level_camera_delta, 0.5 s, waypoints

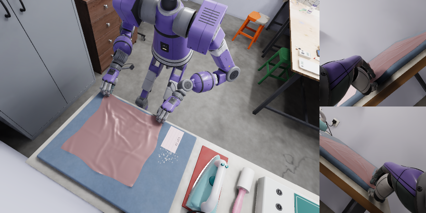R -192 739 583, -16 86 -48, -27 -50 -82, 16, tips 16 37 122, 21 67 125, 4 70 124, -12 67 122. L 100 739 438, -29 86 -42, 48 52 71, 15, tips 15 -36 122, 20 -65 125, 4 -67 124, -12 -64 122. Camera 1563, 11 81 57, 99 -13 0

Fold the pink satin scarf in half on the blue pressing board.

R503503505490500503501t500497501i500495499m500498500r500496500 L502502506491500506496t501498500i500505500m500502501r500503500
